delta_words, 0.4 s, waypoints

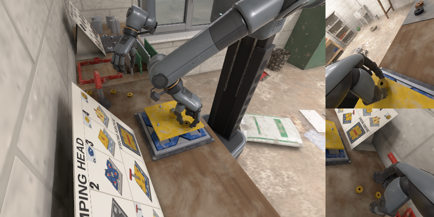R -153 410 743, 0 100 0, -55 0 -84, 45, tips 17 16 124, 26 78 125, 6 78 125, -15 78 121. L 98 461 449, 0 100 0, -98 0 20, 10, tips 17 -28 123, 25 -64 124, 6 -45 64, -14 -43 56. Camera 1324, 2 66 75, 100 -2 0

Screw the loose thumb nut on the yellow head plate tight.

R right 0 open 1t500500500i500500500m500500500r500500500 L away 2 ccw 4 close 10t501496499i500504499m500500500r500500500
